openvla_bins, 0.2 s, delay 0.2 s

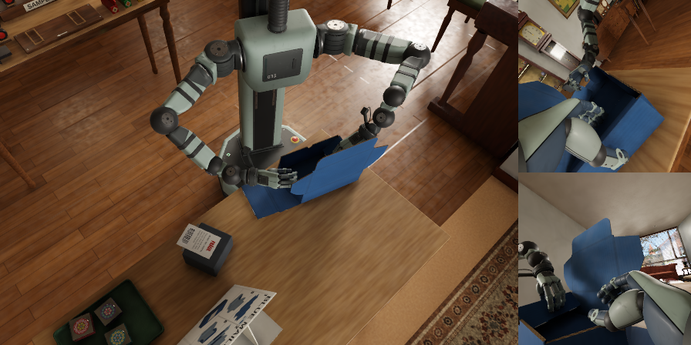R 109 1 1379, 88 -19 45, 48 38 -79, 20, tips 13 24 104, 18 56 105, 4 56 105, -9 57 102. L 300 -60 1450, -6 56 82, 91 -31 28, 57, tips 13 -4 104, 18 -74 106, 3 -74 105, -10 -75 102. Base. Camera 2017, 1 -54 -84

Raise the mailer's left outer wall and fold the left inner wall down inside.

128 128 128 128 128 128 65 128 128 128 128 128 128 128 128 128 128 128 128 129 128 130 129 130 127 167 128 128 128 128 128 128 129 127 128 128 129 128 128 128 128
